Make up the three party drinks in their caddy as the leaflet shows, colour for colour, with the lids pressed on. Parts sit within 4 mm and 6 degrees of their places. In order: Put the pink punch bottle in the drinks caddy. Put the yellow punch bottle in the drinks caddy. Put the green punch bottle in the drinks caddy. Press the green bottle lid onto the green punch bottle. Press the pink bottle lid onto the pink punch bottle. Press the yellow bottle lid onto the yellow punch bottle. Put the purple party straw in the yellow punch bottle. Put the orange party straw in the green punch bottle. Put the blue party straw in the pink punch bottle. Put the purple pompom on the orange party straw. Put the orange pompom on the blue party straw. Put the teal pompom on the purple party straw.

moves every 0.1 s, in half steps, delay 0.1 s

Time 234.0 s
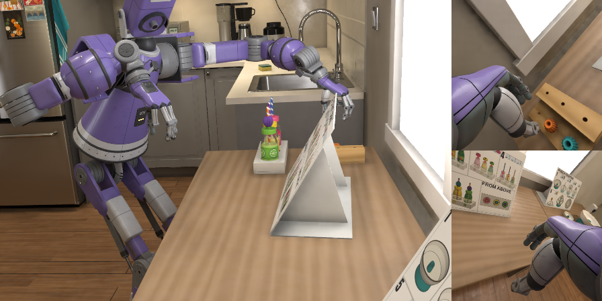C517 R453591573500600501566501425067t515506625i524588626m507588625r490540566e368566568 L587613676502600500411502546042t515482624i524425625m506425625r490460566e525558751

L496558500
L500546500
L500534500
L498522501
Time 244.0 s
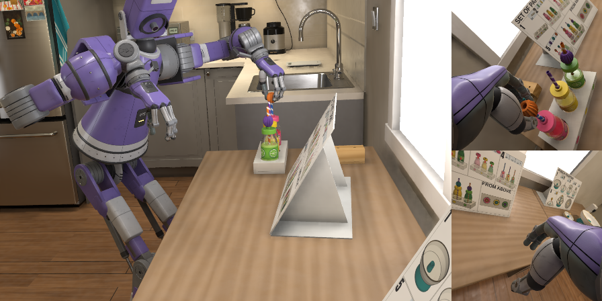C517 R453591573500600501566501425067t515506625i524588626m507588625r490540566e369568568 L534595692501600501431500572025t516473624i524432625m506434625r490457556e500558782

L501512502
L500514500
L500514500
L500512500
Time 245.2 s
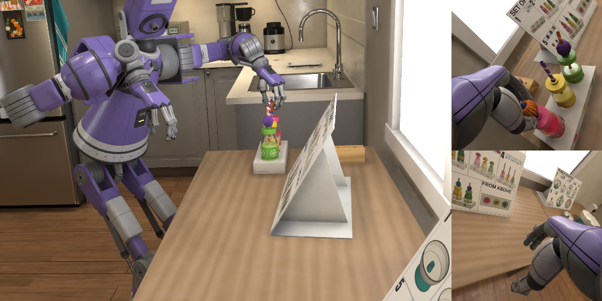C517 R453591573500600501566501425067t515506625i524588626m507588625r490540566e369568568 L534602692500600500431500572025t516473624i524432625m506434625r490457556e499559783

L500512500
L500512500
L500510500
L500508500
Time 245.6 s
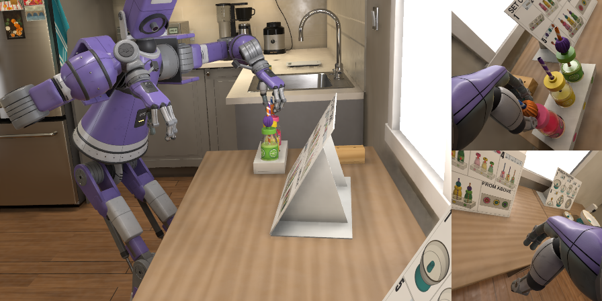C517 R453591573500600501566501425067t515506625i524588626m507588625r490540566e369568568 L534605692500600500431500572025t515473625i524433625m506434625r490457556e499559783

L502506499
hold
L500500500
hold
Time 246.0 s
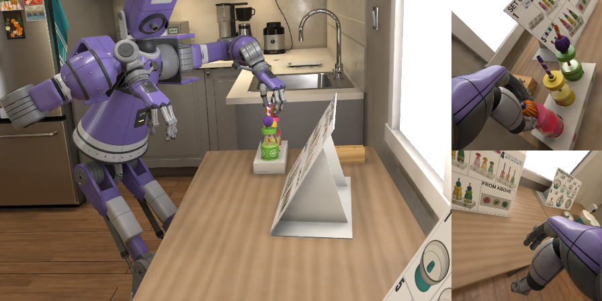C517 R453591573500600501566501425067t515506625i524588626m507588625r490540566e369568568 L534606692501600500431500572024t515473625i524433625m506434625r490457556e499559783

hold
hold
hold
hold
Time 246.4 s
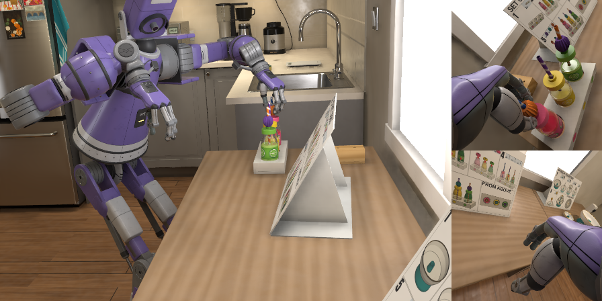C517 R453591573500600501566501425067t515506625i524588626m507588625r490540566e369568568 L534606692501600500431500572025t514473625i524433625m506434625r490457556e499559783

Lt501494499i500503500m500502500
Lt500499500i500501500m500501500
Lt500501500i500499500m500499500
Lt500502500i500498500m500498500
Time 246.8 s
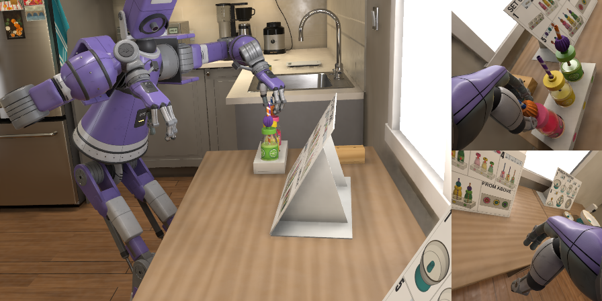C517 R453591573500600501566501425067t515506625i524588626m507588625r490540566e369568568 L534606692501600500431500572026t514474625i524432625m506434625r490457556e499559783

Lt500502500i500498500m500497500
Lt500502500i500497500m500497500
Lt500507500i500493500m500493500r500501504
Li500495500r500503506
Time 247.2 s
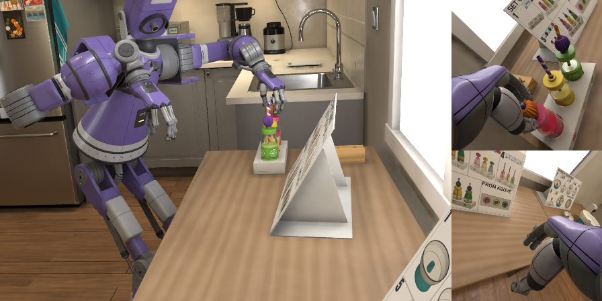C517 R453591573500600501566501425067t515506625i524588626m507588625r490540566e369568568 L534606692500600500431500572032t514477625i524429625m506430625r490457556e499559783

Lr500502508
Lm500498500
Lt501500500r500500504
hold
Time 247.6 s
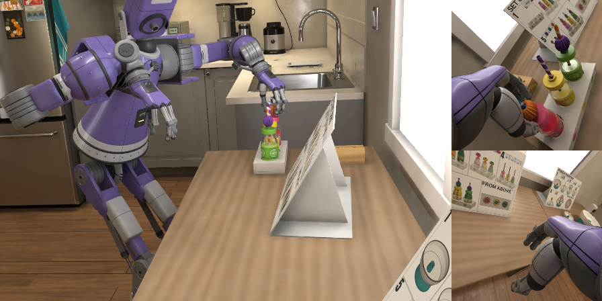C517 R453591573500600501566501425067t515506625i524588626m507588625r490540566e369568568 L534606692500600500431500572043t514482625i524425625m506425625r490460564e499559783

hold
Lr500500501
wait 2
L502494499
L502486499
L499474498
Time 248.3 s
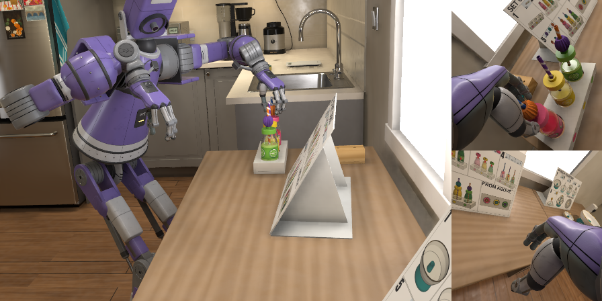C517 R453591573500600501566501425067t515506625i524588626m507588625r490540566e369568568 L534605692500600500431500572042t515482625i524425625m506424625r490460566e499559782

L499462498
L500450500
L502442499
L506438498
